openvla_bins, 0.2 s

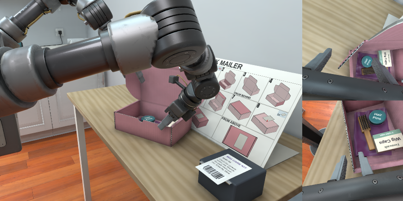R 46 79 802, -52 63 58, 54 -28 79, 30. L -74 -97 986, 37 70 61, 67 25 -70, 100. Base. Camera 425, 0 -94 -34

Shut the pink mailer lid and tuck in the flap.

122 136 135 128 129 126 59 128 128 128 128 128 128 231 128 128 128
